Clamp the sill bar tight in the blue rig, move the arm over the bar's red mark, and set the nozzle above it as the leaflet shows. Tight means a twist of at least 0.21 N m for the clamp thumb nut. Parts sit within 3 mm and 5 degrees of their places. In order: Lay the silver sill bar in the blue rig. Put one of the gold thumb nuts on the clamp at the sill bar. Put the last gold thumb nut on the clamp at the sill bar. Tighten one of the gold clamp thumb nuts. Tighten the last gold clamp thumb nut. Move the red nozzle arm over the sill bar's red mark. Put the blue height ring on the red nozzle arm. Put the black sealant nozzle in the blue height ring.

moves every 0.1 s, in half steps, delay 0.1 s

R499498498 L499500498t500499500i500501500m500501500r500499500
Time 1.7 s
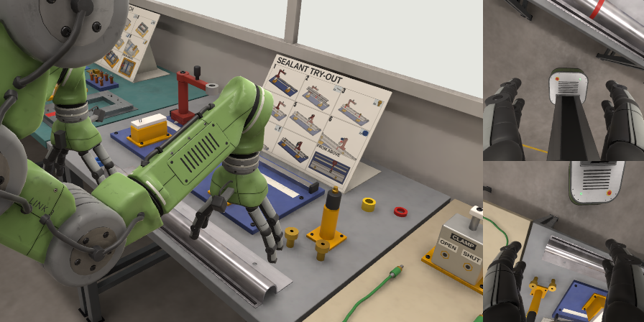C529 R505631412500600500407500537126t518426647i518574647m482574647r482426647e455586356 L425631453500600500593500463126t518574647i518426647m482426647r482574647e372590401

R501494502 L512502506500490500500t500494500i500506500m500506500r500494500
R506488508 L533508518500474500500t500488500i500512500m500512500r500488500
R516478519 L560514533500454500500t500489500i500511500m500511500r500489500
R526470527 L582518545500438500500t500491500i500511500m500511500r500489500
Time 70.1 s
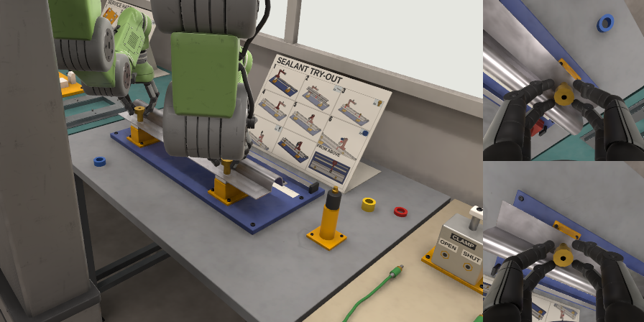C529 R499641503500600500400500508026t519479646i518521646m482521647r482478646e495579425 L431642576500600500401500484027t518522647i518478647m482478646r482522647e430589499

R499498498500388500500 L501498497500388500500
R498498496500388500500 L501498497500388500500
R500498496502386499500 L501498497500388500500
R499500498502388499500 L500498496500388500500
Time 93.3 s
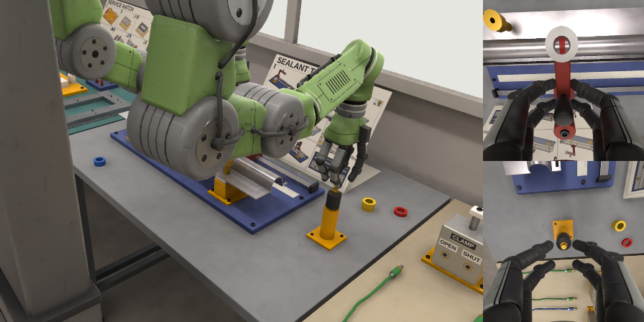C529 R561629467500600500576501565028t518478647i518522647m482522647r482478647e512571408 L501626545499600500436500577018t519516647i518482647m482484646r482518647e453583488

L500466496t500501499i500498499m500498499r500500499
L496444497t500501499i500498500m500497500r500500499e504462505
Re504506503 L496420497t500508499i500492500m500491500r500506499e503438505
L492410497t500513500i500488500m500487501r500512500e502422504
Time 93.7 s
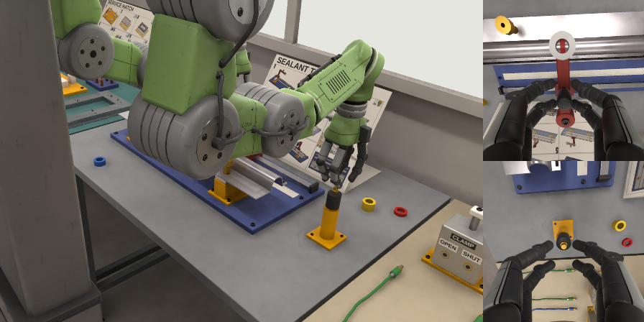C529 R561629467500600499576501565028t518478647i518522647m482522647r482478647e512571408 L501616545500600500437500577026t519520646i518479647m482480646r482521646e453576488

L476424505e492428502
L454448515e480442501
L425482529i500498500r500502500e469468499
L406510534
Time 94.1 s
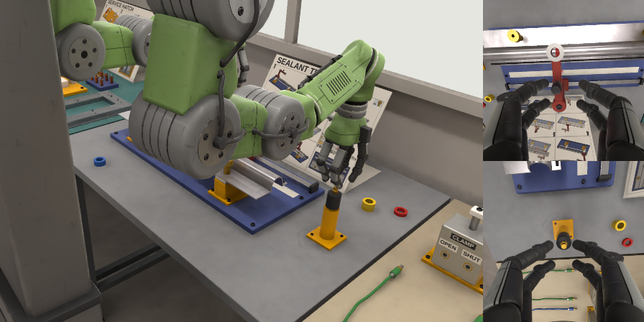C529 R561629467499600500576501565028t518478647i518522647m482522647r482478647e512572408 L492605548500600500437500577046t519531647i518469647m482470647r482531646e449564488

L398534527
L400542514
L402546500
L403546491
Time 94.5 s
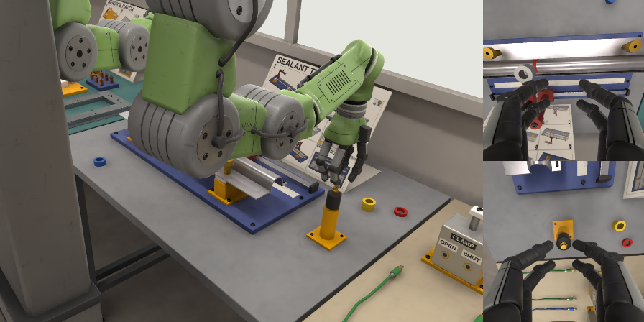C529 R561629467500600500576501565028t518478647i518522647m482522647r482478647e512572408 L474612552500600499437501577046t519531647i518469647m482470647r482531646e442568486

L399548489
L397550489
L399548489
L400548486
